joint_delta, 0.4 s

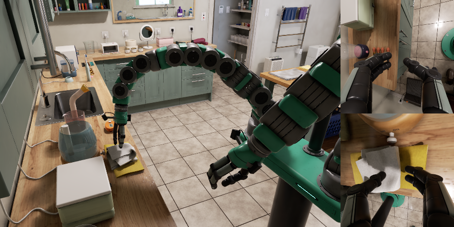R joints 22 17 -1 14 20 23 64, 758 -373 912, 22 24 -95, 2 -97 -25, 41, tips 0 -33 145, 12 24 147, -12 24 147. L joints 11 2 -1 27 35 17 -36, 592 173 1063, 38 -36 -85, -91 3 -42, 25, tips 0 22 145, 12 -20 146, -12 -21 146. Camera 918 594 1527, -36 -82 -44, -92 40 -1

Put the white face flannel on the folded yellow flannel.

R503496500490494517515513t500497500i500511500m500511500 L500500500500500500500499t500500500m500500500
